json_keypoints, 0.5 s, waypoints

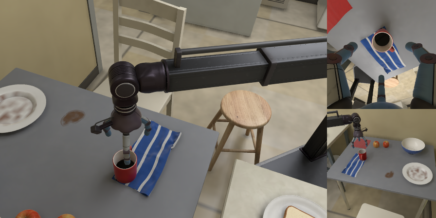R 949 -188 190, 0 0 -100, -34 -94 0, 120, tips 0 -68 147, 59 34 146, -59 34 147. Camera 1090 312 897, -31 -60 -73, -91 41 5
{"arm": {"points": [948.4, -187.7, 310.1, 972.8, -122.1, 190.2, 924.9, -253.4, 190.1], "thumb": [0.0, -68.0, 146.6], "index": [58.7, 33.7, 146.4], "middle": [-59.0, 33.6, 146.8]}}

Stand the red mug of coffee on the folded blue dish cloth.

{"arm": {"points": [835.6, -164.1, 310.3, 863.8, -88.0, 190.3, 808.2, -240.3, 190.2], "thumb": [0.0, -81.9, 146.6], "index": [70.8, 40.7, 146.4], "middle": [-71.1, 40.7, 146.8]}}
